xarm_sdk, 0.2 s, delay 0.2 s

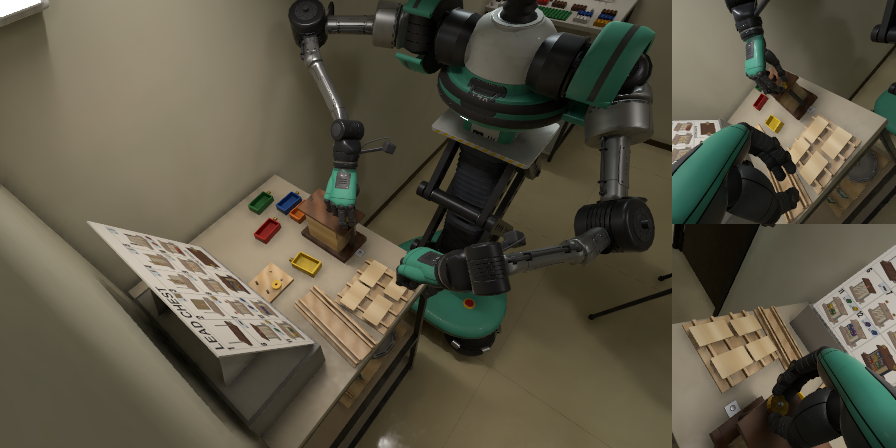R 433 -138 938, 1 0 -100, 87 50 1, 17, tips 15 32 124, 24 63 125, 7 64 126, -10 41 58, -21 40 53. L 527 135 1019, 9 -1 -100, 21 98 0, 13, tips 15 -33 124, 24 -61 125, 7 -61 125, -10 -40 66, -21 -39 60. Base. Camera 862 297 1672, -41 -48 -78, -67 74 -9
right.set_servo_cartesian([432.6, -137.8, 938.5, 179.5, 0.2, 119.9])
right.set_gripper_position(147)
right.move_thumb(15.2, 31.8, 124.1)
right.move_index(23.9, 63.0, 125.2)
right.move_middle(6.7, 63.8, 125.5)
right.move_ring(-9.7, 40.6, 57.9)
right.move_little(-21.1, 39.9, 52.8)
left.set_servo_cartesian([526.9, 135.3, 1019.3, 179.8, 5.1, 168.0])
left.set_gripper_position(117)
left.move_thumb(14.7, -32.6, 124.2)
left.move_index(23.8, -60.7, 125.0)
left.move_middle(6.5, -60.9, 124.9)
left.move_ring(-9.7, -40.3, 65.9)
left.move_little(-21.3, -39.3, 59.7)
base.move(0.0, 0.0, 0.0)

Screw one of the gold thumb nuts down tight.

right.set_servo_cartesian([433.6, -137.3, 938.7, 179.5, 0.1, 105.8])
right.set_gripper_position(9)
right.move_thumb(18.0, 57.8, 114.3)
right.move_index(21.9, 51.7, 121.6)
right.move_middle(5.7, 48.4, 119.1)
right.move_ring(-9.7, 41.5, 56.1)
right.move_little(-21.3, 41.4, 51.2)
left.set_servo_cartesian([527.0, 135.3, 1019.2, 179.8, 5.1, 168.0])
left.move_thumb(14.7, -32.6, 123.9)
left.move_index(24.4, -61.4, 125.3)
left.move_ring(-9.7, -40.3, 66.0)
left.move_little(-21.2, -39.4, 59.7)
base.move(0.1, 0.0, 0.0)
